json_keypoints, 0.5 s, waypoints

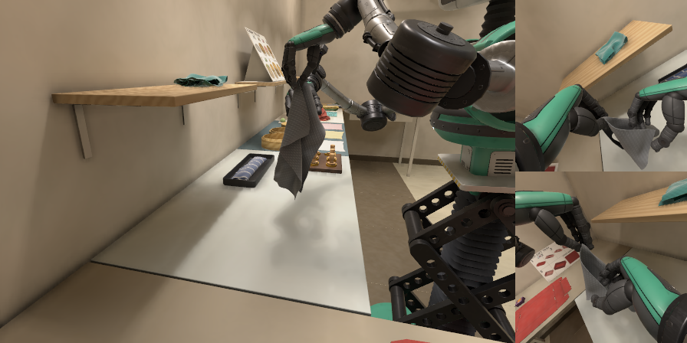R 430 110 310, -57 65 -50, 75 66 0, 26, tips 15 25 124, 21 66 125, 4 67 125, -12 65 122, -28 65 109. L 462 164 383, 17 3 -98, -97 -19 -18, 0, tips 13 -37 125, 19 -49 125, 3 -48 126, -12 -47 121, -28 -49 110. Base. Camera 288 868 406, 34 -88 -33, -93 -36 0
{"right": {"points": [497.9, 31.2, 370.5, 412.5, 94.5, 310.2, 447.2, 124.7, 310.3], "thumb": [15.5, 25.4, 123.9], "index": [20.6, 65.9, 125.2], "middle": [3.9, 67.1, 124.9], "ring": [-12.3, 64.6, 121.7], "little": [-27.7, 64.9, 108.8]}, "left": {"points": [441.1, 160.2, 501.2, 452.0, 162.4, 381.3, 471.4, 166.2, 384.8], "thumb": [13.4, -36.9, 124.6], "index": [19.1, -49.5, 125.2], "middle": [3.1, -47.8, 125.6], "ring": [-12.5, -46.9, 121.5], "little": [-27.8, -49.2, 109.5]}, "base": [0.0, 0.0, 0.000]}

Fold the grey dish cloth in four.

{"right": {"points": [497.5, 31.0, 371.1, 417.0, 98.5, 310.7, 442.0, 120.3, 310.9], "thumb": [15.1, 31.8, 124.0], "index": [20.6, 57.8, 125.2], "middle": [4.0, 59.4, 124.9], "ring": [-12.3, 55.0, 121.7], "little": [-27.7, 57.1, 108.8]}, "left": {"points": [440.9, 160.3, 500.7, 451.8, 162.3, 380.7, 471.1, 166.2, 384.2], "thumb": [17.3, -59.1, 115.7], "index": [19.4, -37.3, 120.4], "middle": [4.4, -41.2, 121.9], "ring": [-12.5, -47.5, 121.4], "little": [-27.7, -49.6, 109.5]}, "base": [-0.2, -0.1, 0.000]}
